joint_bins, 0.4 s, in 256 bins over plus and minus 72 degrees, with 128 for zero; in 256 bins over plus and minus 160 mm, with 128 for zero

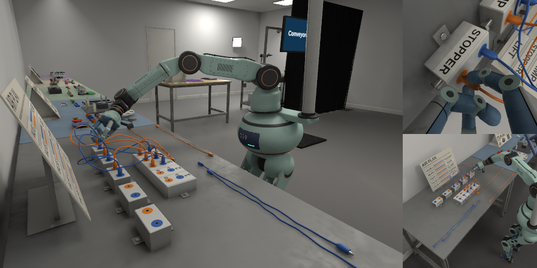R joints 27 68 50 74 56 -103, 738 -178 68, 64 53 -55, 52 22 82, 18, tips 0 29 102, 10 -2 141, -11 4 144. Torso joints 286. Base. Camera 904 837 390, -53 -80 -30, -83 55 1

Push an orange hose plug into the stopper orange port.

128 126 130 128 128 128 25 128 128 128 128 128 128 128 128 128 128 128 128 128
